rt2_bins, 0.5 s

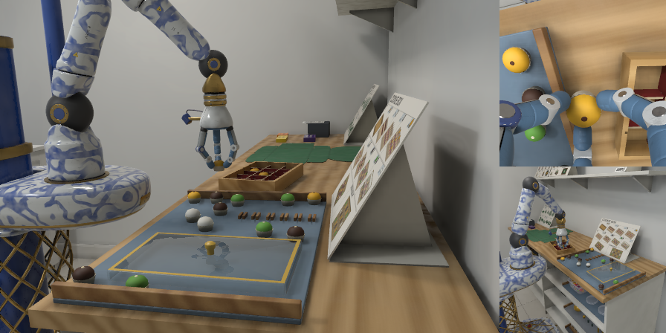R 417 93 98, 0 0 -100, 68 73 0, 28, tips 0 -21 146, 20 11 147, -19 11 147. Base. Camera 729 -1019 307, -20 96 -19, 98 19 -4

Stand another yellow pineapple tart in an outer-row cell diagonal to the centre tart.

0 147 205 125 127 128 130 231 128 128 128 128 128 128 128 128 128 128 128 128
